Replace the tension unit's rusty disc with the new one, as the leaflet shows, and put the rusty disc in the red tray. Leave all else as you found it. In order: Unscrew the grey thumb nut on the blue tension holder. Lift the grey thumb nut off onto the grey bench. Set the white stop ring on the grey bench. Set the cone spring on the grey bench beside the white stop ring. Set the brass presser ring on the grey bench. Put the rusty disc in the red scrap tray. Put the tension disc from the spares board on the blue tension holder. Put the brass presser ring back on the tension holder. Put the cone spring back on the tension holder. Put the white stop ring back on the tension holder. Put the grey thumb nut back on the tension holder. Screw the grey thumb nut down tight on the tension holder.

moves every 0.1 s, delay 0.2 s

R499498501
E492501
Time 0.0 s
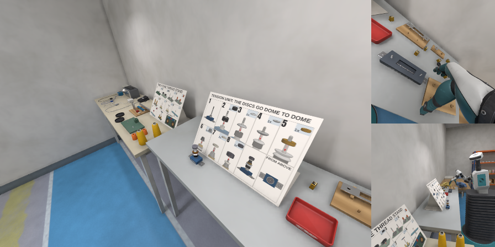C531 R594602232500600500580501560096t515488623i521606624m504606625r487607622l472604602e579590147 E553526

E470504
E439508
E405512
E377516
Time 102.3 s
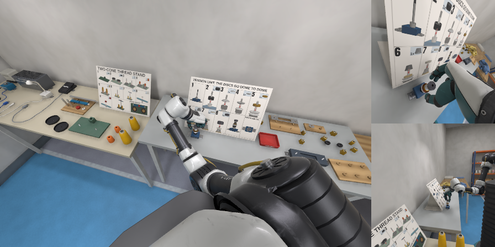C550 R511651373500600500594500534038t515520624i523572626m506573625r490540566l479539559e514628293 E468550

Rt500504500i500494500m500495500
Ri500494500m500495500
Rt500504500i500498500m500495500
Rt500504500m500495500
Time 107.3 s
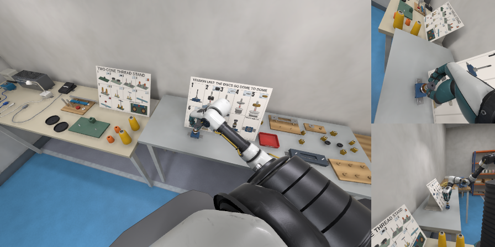C550 R512651373501600500430500571017t516531624i524563626m506563626r490543556l478541551e572618291 E468550

R500498499500482500500
R500498500500482500500t500517494i498490496m500491496
R499498500500482500500t501519494i498489496m500490496
R499498500500481500500
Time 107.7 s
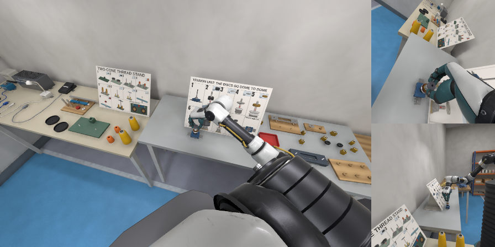C550 R512651373501600500414500551017t516531624i524562626m506563626r490543556l478541551e575614295 E468550

R500497499500481500500
R499497499500481500500t500513496i498492498m500494498
R499497499500482500500t500514496m500493497
R499497499500482500500t500516495i498490497m500492497
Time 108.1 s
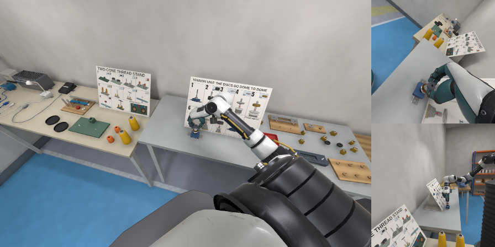C550 R512651374500600500404500528017t516531624i524562625m506563625r490543556l478541551e574612300 E468550

R500497499500482500500t500514496i498491497m500493497
R500497499500482500500t500516495i498490497m500492497
R500497499500482500500t500518494i498489496m500491496
R499497499500482499500t500519493m500490496
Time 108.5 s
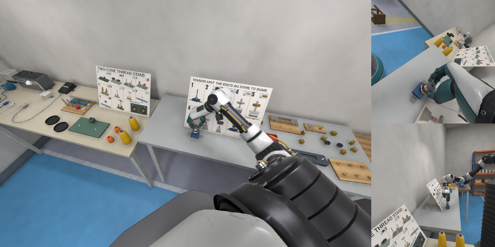C550 R512651374500600501400500503017t516530624i524562626m506563626r490543556l478541551e570611304 E468550

R499497499500485499500
R499497499500489500500
R499497499500494500500
hold
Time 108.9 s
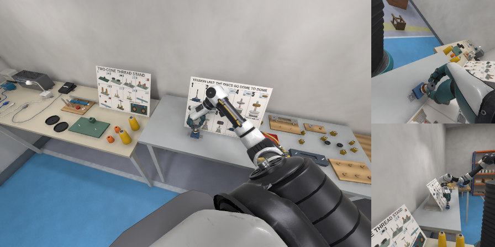C550 R512651374500600501402501479017t515530624i524562625m506562626r490543556l478541551e564612309 E468550

hold
Rt501515495i499492497m500493497
Rt500505499i499497499m500498499
Rt500499500i500501500m500501500
Rt500497500i500503500m500503500
Rt500496500i500505500m500505500
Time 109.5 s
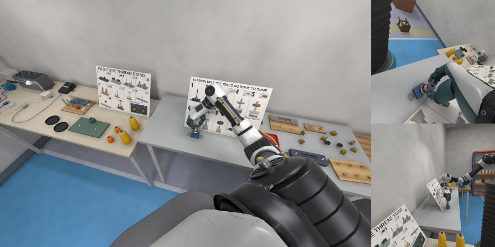C550 R511651374500600501403500474018t516529624i524562625m506563626r490543556l478541551e562612310 E468550

Rt500488500i500513500m500514500r500498504l500500503
Rt500490500i500511500m500510500l500499503
Rt500494500i500507500r500498507l501498506
Rr500500504l500499504
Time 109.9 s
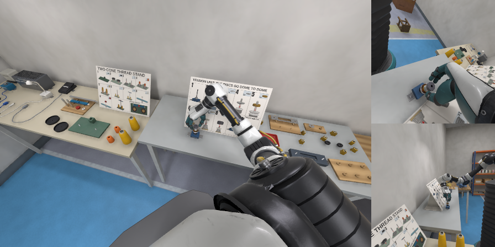C550 R511650374500600501403500474036t516521624i524572626m506573626r490542558l478541552e563612310 E468550

Rr500500504l500500503
R500499498500501500500r500500502l500500502
R500499498500508500500r500500502
R500499499500516500500r500500502
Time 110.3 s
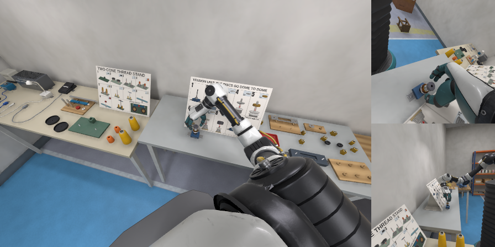C550 R511651374500600501403501474043t515518624i524576625m506576626r490541563l478540557e563612310 E468550

R500498499500527500500l500500501
R500498499500535500500r500499501
R500498499501539500500
R499499499501540500500l501499501
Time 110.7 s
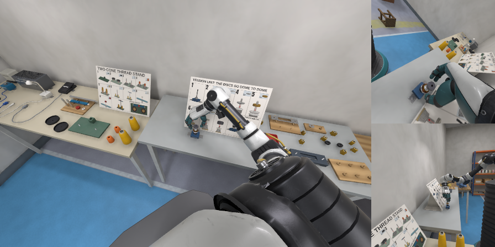C550 R512651373501600500400501501043t515518624i524576625m506576626r490541566l478540559e568612306 E468550

R499499499501541500500
R498499499500541501500
R499498499500540500500
R499499500500540500500
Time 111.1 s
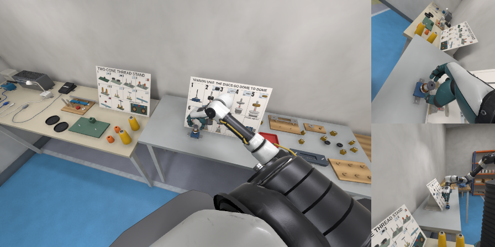C550 R512651374501600500415501553043t515518624i524576625m506576626r490540566l479539560e575613297 E468550

R499499500500540500500
R498500499500540499500
R499500499500540499500
R498500499500541499500
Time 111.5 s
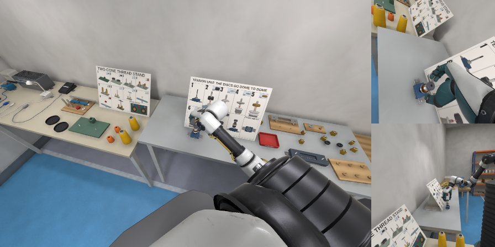C550 R512650373499600500455500589043t515518624i524576625m506576626r490540566l479539560e566623288 E468550

R499500499500541499500
R498499499499541499500
R499500499499541499500
R498499500499540499500
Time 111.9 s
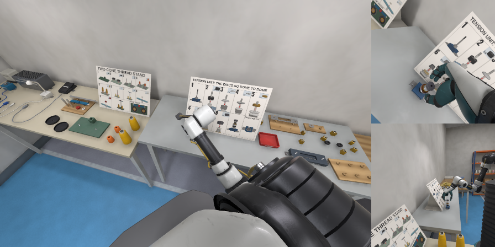C550 R512650373499600500510500600043t515518624i524576625m506576626r490540566l479539560e544632282 E468550

R498500499499540499500
R498499499499540499500
R499499499499541499500
R499498499499539499500
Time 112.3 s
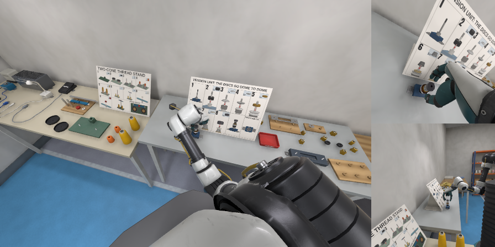C550 R512651373499600500561500579043t515518624i524576625m506576626r490540566l479539560e526633284 E468550

R499499499500532500500
R499499499500524500500
R499499499500514500500
R498499498
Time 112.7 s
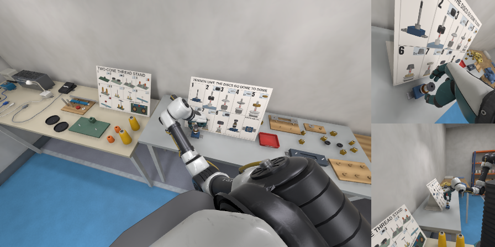C550 R512651373499600500591500542043t515518624i524576625m506576626r490540566l479539560e516629291 E468550

hold
R498499498
hold
Rt500505500i500495500m500494500
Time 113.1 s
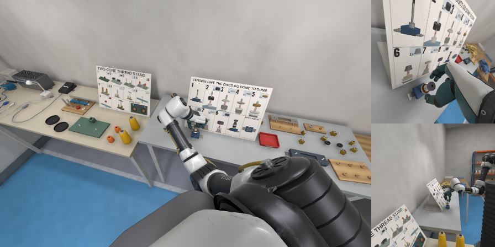C550 R511651373500600500594500534043t515518624i524576625m506576626r490540566l479539560e514628293 E468550

hold
Ri500495500m500494500
Rt499504500i500495500m500494500
Ri500495500m500494500
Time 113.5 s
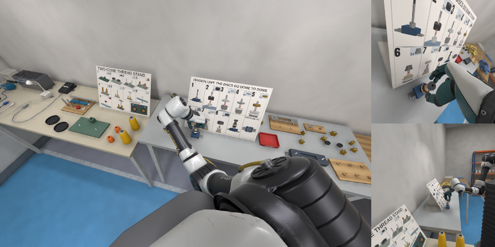C550 R511651373500600500594500534034t516522624i524571625m506570626r490540566l479539560e514628293 E468550

Rt500504500i500495500m500494500
Rt500504500i500495500m500497499
Rt500504500i500495500m500499499
Rt500504500i500494500m500500499
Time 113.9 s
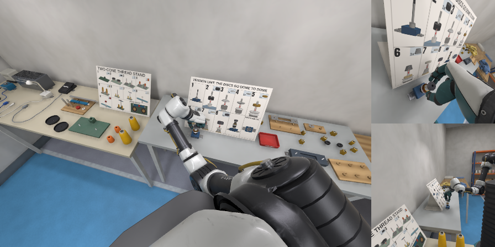C550 R511651373500600500594500534025t515526624i524566625m506565626r490540566l479539560e514628293 E468550

Rt500504500i500499500
Rt500503499i499497499m500497499
Rt501511497i498493498m500493498r500500498l500501498
Rt502518494i498488496m500490496r500500497l500500497
Rt502520494i498487496m499489496r500500497
Rm499489496r500500497l501500497
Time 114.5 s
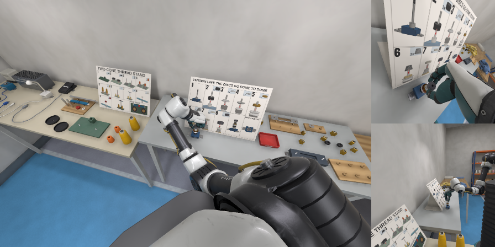C550 R511651373500600500594500534019t515530624i524563626m506564625r490540565l479539559e514628293 E468550

Rt502520493r500500497
Rt501516495i498489497m500492497r500500497l501501498
Rt501513496i498491497m501493497r500500497l500500498
Rl500500498
R500498498500499500500t501515495i498489496m500492497r500501497l500500498
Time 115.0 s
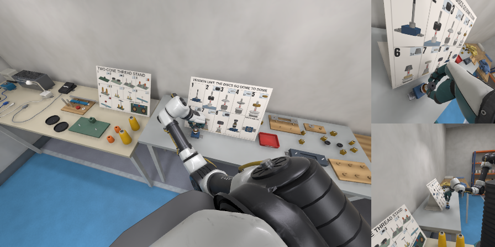C550 R511651373500600500594500534017t515531624i524562626m505563625r490540561l480539555e514628293 E468550

R499498498500496500500t501518494m499491496l500501498
R499498498500493500500t501520493i498488496m499490496
R499498498500488500500r499501499l500501499
R499498498500484500500l500501499
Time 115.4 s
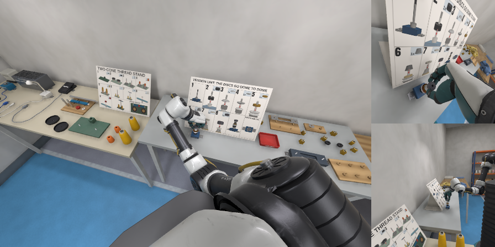C550 R511651373500600500593500537017t515530624i524562626m506563625r490541557l479540552e514628293 E468550

R499498498500481500500r500501499
R499498498500481500500
R500498498500481500500
R500497498500481500500i497487496r499502499
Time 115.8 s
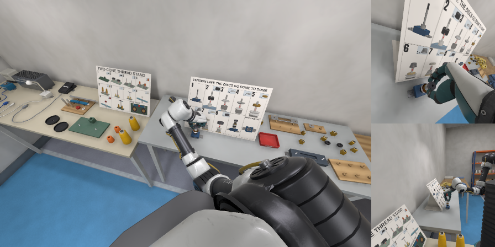C550 R511651373500600500583500556017t515531624i525562626m506563625r490542556l478541551e516630289 E468550

R500497498500481500500
R499498498500482500500
R500498498501482500500
R499497498501481500500
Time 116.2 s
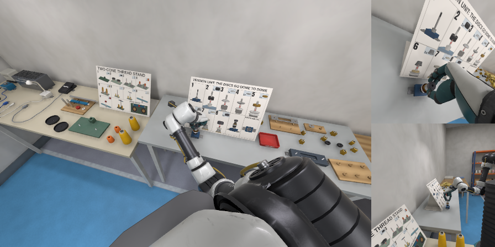C550 R511651373500600499566501575017t515531624i524562626m506563625r490543556l478541551e521632285 E468550

R500497498500481500500
R500498499500481500500
R500498499500482500500
R500497498500481500500
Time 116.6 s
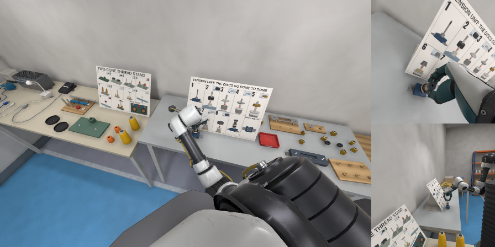C550 R511651373500600500545500589017t515531624i524562626m505563625r489543556l478541551e527633282 E468550

R500497498500481500500t501512496i498490496m501493497l500501500
R500497499500482500500t501514496i498489496m501492497
R500497499500482500500t501517495i498488496m500491497
R500497499500481500500t501520494i498487496m499490496
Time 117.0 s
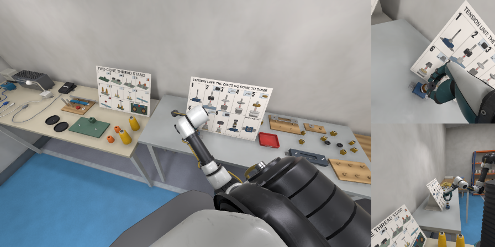C550 R511651373500600500521500598017t515530624i524562626m506563625r489543556l478542551e535634281 E468550

R500497498500481500500
R500497499500482500500
R500498499500482500500i497487495
R500497499500482500500
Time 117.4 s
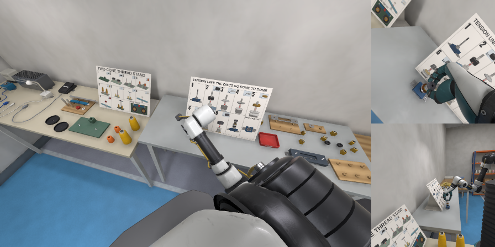C550 R512651373501600499495501600017t515531624i525562626m505563625r489543556l478542551e544632282 E468550

R500497499500481500500
R500498499500481500500
R500498499500481501500
R500498499500482501500
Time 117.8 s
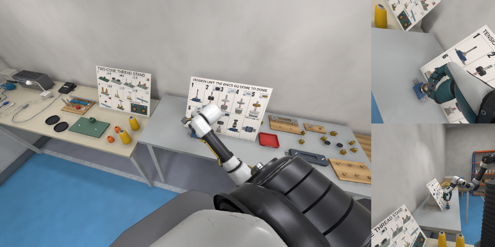C550 R512651373501600499470501596017t515531624i524562626m505563625r489543556l478542551e554629284 E468550

R500498499500482500500
R500497499500482500500
R500497499500481500500
R500498500500481500500
